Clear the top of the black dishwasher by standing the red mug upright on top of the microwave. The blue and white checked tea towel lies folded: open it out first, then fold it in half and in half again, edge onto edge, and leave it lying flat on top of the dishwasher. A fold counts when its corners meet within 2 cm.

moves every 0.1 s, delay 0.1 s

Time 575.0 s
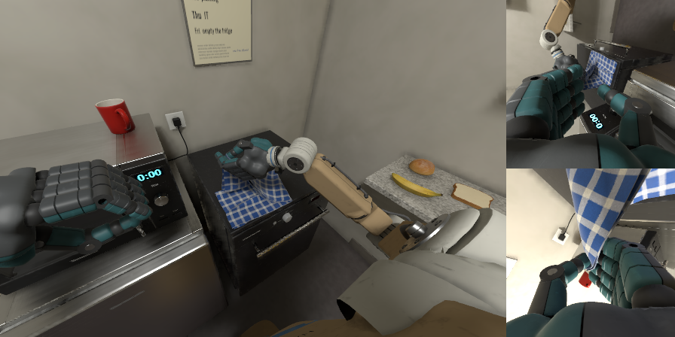C539 R476591374423540549474550417000t500488680i543507684m514507684r486507684l457507684e590605306 L438566300568551552463586465026t500527680i543476683m514476683r486476683l457476683e380598218 E469539

hold
hold
R501499499
hold
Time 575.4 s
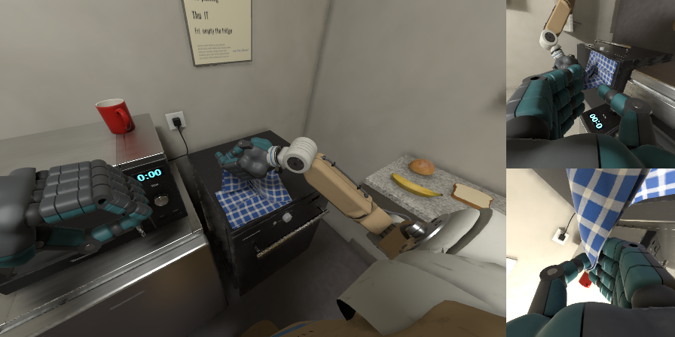C539 R476591374423540549474550417000t500488680i543507684m514507684r486507684l457507684e590605306 L438566300568551552463586465026t500527680i543476683m514476683r486476683l457476683e380598218 E469539

hold
hold
hold
hold
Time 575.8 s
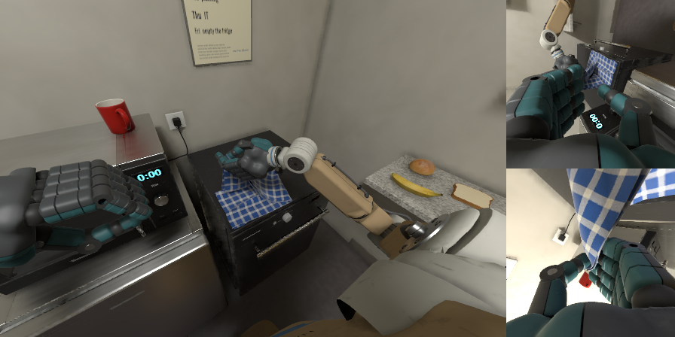C539 R476591374423541549474550417000t500488680i543507684m514507684r486507684l457507684e590605306 L438566300568551552463586465026t500527680i543476683m514476683r486476683l457476683e380598218 E469539

hold
R505491503500504501500
R511483507499508503500
R517477510498512505500
